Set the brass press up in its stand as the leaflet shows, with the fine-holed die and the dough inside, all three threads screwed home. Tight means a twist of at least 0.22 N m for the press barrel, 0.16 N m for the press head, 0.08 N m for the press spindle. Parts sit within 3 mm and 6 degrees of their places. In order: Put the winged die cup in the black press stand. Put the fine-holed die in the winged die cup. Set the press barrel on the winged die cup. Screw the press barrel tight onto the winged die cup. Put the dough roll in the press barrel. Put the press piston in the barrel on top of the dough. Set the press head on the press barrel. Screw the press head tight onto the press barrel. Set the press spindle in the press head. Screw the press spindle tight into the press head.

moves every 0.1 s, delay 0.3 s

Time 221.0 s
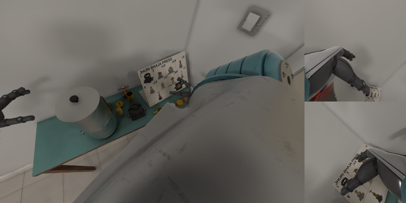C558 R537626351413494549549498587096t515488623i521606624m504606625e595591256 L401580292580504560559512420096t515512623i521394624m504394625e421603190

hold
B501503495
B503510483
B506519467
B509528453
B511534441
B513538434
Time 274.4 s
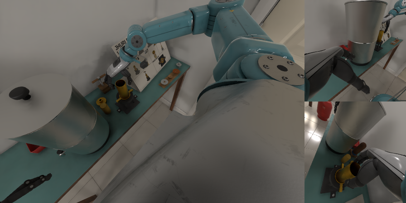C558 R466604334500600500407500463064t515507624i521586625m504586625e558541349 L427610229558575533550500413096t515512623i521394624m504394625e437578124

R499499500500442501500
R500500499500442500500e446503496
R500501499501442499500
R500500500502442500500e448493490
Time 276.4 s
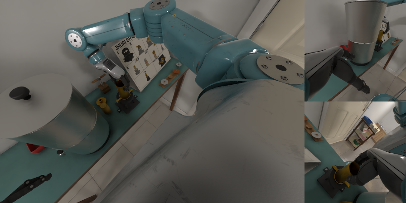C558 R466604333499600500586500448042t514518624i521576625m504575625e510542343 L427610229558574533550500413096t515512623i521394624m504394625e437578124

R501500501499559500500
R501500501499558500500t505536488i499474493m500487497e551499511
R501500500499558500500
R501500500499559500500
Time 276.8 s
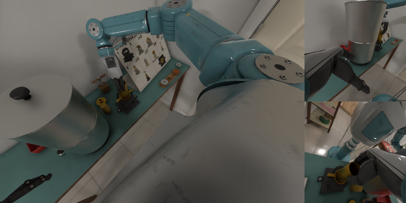C558 R466604334499600500523500403042t514519624i521576625m504575625e522543347 L427610229558574533550500413096t515512623i521394624m504394625e437578124

R500501501500558500500t505534489i499475493m501488497e549492500
R500501501500555500500e539485498
R501501500499547501500t505533490
R501501500499540501500i498476494m501489497
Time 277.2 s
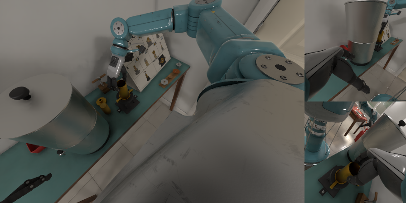C558 R466604334500600500443500418041t514519624i522576625m503574625e543543351 L427610229558574533550500413096t515512623i521394624m504394625e437578124

R501501499500537500500t505533490
R501501498500537499500
R501501498499537500500e507509499
R500501499500538500500e501520500
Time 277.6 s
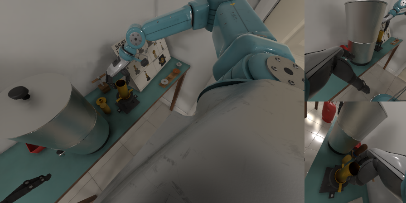C558 R466604334500600500405500470042t515518624i521576625m504574625e557537349 L427609229558574533550500413096t515512623i521394624m504394625e437578124

R500501499500544499500e492526502
R500501499500553499500
R500501499500558500500
R499501499500557500500t504529492i499479495m500490498
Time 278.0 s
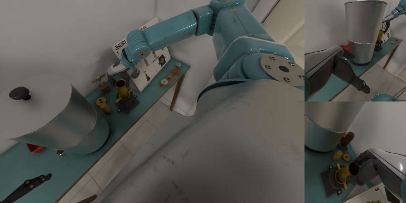C558 R466604334500600500403500523042t515518624i521576625m504574625e559541349 L427610229558575533550500413096t515512623i521394624m504394625e436578124

R500500499500540500500t501512498i500491499m500496499
Rt500499500i500501500m500501500
R500500499500504500500t500499500i500501500
Rt500499500i500502500m500502500
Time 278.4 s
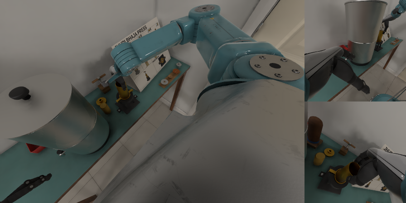C558 R466604334499600499447500585042t515518624i521576625m503574625e545547350 L427610229558575533550500413096t515512623i521394624m504394625e437578124

Rt500499500i500502500m500502500
Rt500496500i500504500m500504500
Rt500490500i500509500m501511500
Rt500492500
Ri500503500m500505500
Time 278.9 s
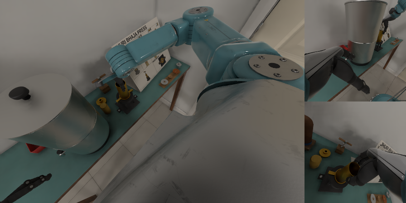C558 R466604334499600499454500589047t515516624i521579625m503577625e540549350 L427610229558575533550500413096t515512623i521394624m504394625e437578124

R500500500500499500500t500499500
R500501500500482500500m500499500
R500501500500459500500
R501500501500447500500
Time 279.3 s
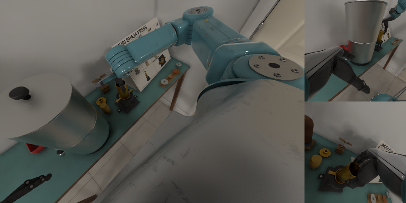C558 R466604334499600499454500589065t515507625i521587626m504587625e540549350 L427610229558575533550500413096t515512623i521394624m504394625e437578124

R501499501500444500500e540487496
R500499500500449501500
R499499500500455502500
R500500501500459501500
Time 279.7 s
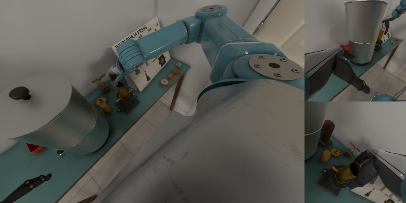C558 R466604333501600499419501558064t515507625i521586626m504586625e552547350 L427609229558575533550500413096t515512623i521394624m504394625e437578124

R500499502500461501500e497493501
R499499501500461501500
R499499501500459500500
R500500500500453500500e474516503
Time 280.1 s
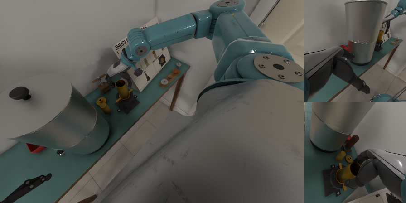C558 R466605333501600500400501494064t515507625i521586626m504586625e560544349 L427610229558574533550500413096t515512623i521394624m504394625e437578124

R500500499500447500500
R500501498499443501500
R499500499500442501500
R500500499501442500500
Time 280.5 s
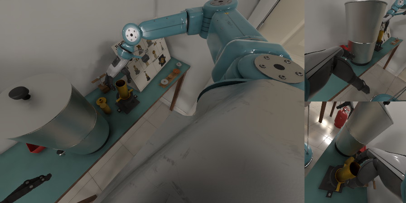C558 R466604334500600500421501439064t515507625i521586626m504586625e553545350 L427609229558575533550500413096t515512623i521394624m504394625e437578124

R500500500501442499500e446496492
R500500500501442499500
R500500501502442500500e454492487
R500501500502442500500e460485486
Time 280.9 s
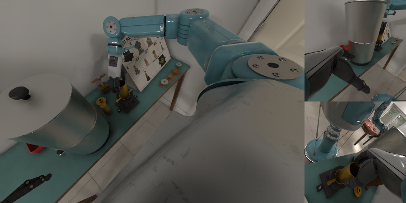C558 R466604333499600499491499400064t515507625i521586626m504586625e534550349 L427609229558575533550500413096t515512623i521394624m504394625e437578124

R500499501502445500500t500501500i500498500m500498500e466477487
R500499501502462499500t500507500i500493500m500492500
Rt500511500i500489500m500488500
R501501501501515500500t500511500i500488500m500488500e505499503
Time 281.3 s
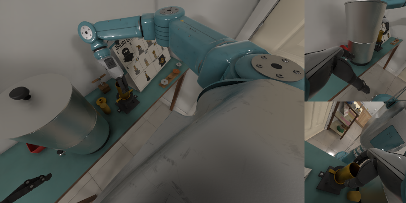C558 R466605333498600498568500427064t515507625i521586626m504586625e515546345 L427610229558575533550500413096t515512623i521394624m504394625e437578124

R501501501501541500500t500510500i500493500m500495500
R501501501500555500500t501499500i500499500m500501500
R501501501499559500500t503512498i499491498m500497499e538503515
R500500501499559500500t504527493i499482495m500491497
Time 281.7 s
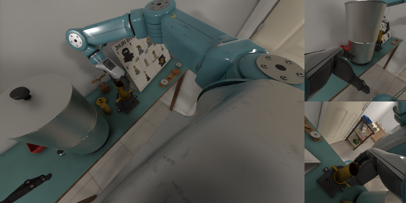C558 R466604334499600500584500446045t514515625i521576626m504575625e511542343 L427610229558575533550500413096t515512623i521394624m504394625e437578124

R500500501499559500500t505539488i499475493m500486496
R501500501500559500500i499475493e554497508
R501500501500559500500t505538487i499473492m501485496
R501500501499558500500
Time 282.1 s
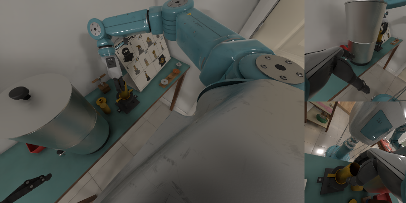C558 R466604333500600500519500402043t514517624i521575625m504574625e526543348 L427609229558574533550500413096t515512623i521394624m504394625e437578124

R501500501499557500500t505537488e545488498
R501500501500550500500 Le501503501
R501500500500542501500t505535489i498474493m500486496e523486497
R501500500499537501500t505533490i498476493
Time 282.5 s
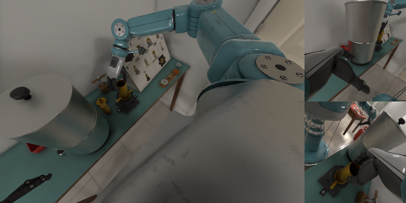C558 R466605334500600500440501420041t514518624i522575625m504574625e546542351 L427610229558574533550500413096t515512623i521394624m504394625e437578125

R502500500499536500500t505532491i498477494m500487497
R502500500500536500500t504531491e509506499
R501500500500536500500t504530492m501488497e506516500
R501501500500540500500t503529492i499478495e499523501
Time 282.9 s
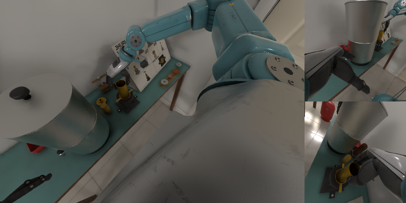C558 R466605334500600500404500471042t514518624i522575625m504574625e557537349 L427610229558574533550500413096t515512623i521394624m504394625e437579125

R501501500500548500500e486525502
R500501500500556500500
R500501500500559500500
R500500500500550500500t501518496i499486497m500493498
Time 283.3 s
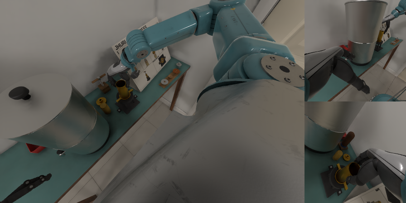C558 R466604333500600499403500523042t515518624i521575625m504574625e558541349 L427609229558575533550500413096t515512623i521394624m504394625e437578124

R500500499500529500500t500503500i500498500m500499500
Rt500499500i500501500m500501500
R501500499i500502500m500502500
Rt501499500i500502500m500502500
